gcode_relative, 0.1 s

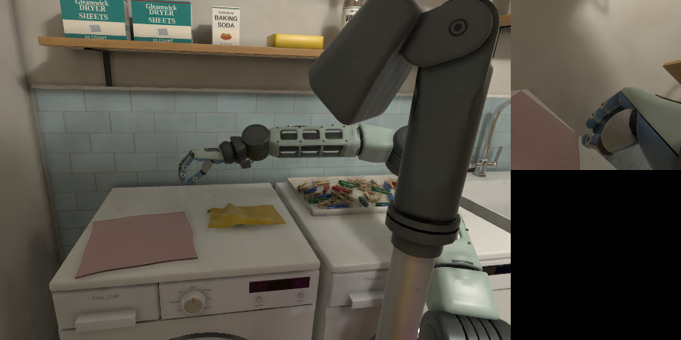R 727 428 999, -4 58 -81, -7 81 58, 7, tips 13 30 105, 18 49 105, 4 49 105, -11 50 102, -23 52 92. Camera -96 398 1294, 93 -18 -31, -18 -98 3

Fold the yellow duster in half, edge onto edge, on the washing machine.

G91 G1 X3.7 Y-5.9 Z-3.3 A-2.7 B-0.1 C-0.4 S11.2
M100 (thumb) 0.1 -4.1 0.0
M100 (index) 0.0 2.8 0.0
M100 (middle) 0.0 3.6 0.0
M100 (ring) 0.0 2.7 0.0
M100 (little) -0.1 3.0 0.0
